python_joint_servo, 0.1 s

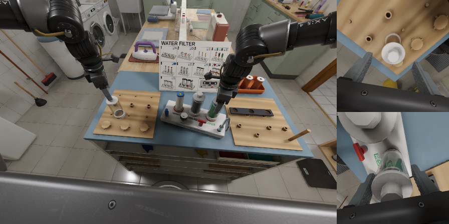R joints 117 22 -126 107 -59 16 -82, 513 -195 1020, 0 0 -100, 96 -27 0, 69. L joints 121 40 -122 108 -72 19 94, 508 319 1071, 0 0 -100, -87 -50 0, 77. Torso joints 778. Camera 124 6 1465, 59 5 -80, 9 -100 0
right.servo_j([2.042, 0.385, -2.204, 1.876, -1.025, 0.287, -1.434])
right.gripper.move(0.069)
left.servo_j([2.117, 0.702, -2.129, 1.880, -1.265, 0.335, 1.635])
left.gripper.move(0.077)
torso.move(0.778)

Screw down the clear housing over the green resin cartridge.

right.servo_j([2.032, 0.386, -2.199, 1.872, -1.030, 0.281, -1.939])
left.servo_j([2.111, 0.702, -2.130, 1.880, -1.262, 0.330, 1.636])
torso.move(0.780)
